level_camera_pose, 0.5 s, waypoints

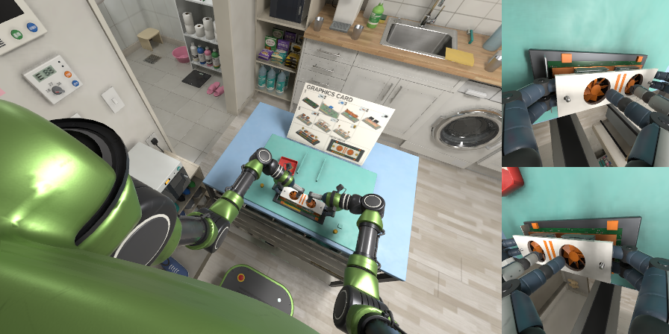R 277 855 332, -38 90 20, 80 43 -42, 51, tips 0 -36 134, 12 32 135, -12 32 134. L 176 855 385, 37 91 -20, 80 -42 -42, 52, tips 0 37 134, 12 -32 135, -12 -32 135. Base. Camera 917, 0 85 53, 100 0 0
R569714333462590520580543458051t500500500i500500500m500500500 L544714346537591480580458458052t500500500i500500500m500500500 B500500500

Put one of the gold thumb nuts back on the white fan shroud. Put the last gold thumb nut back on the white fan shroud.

R579705323474596514585529455047t500505498i500500499m500500498 L530705354525596489588472462047t500495496i500501495m500501496
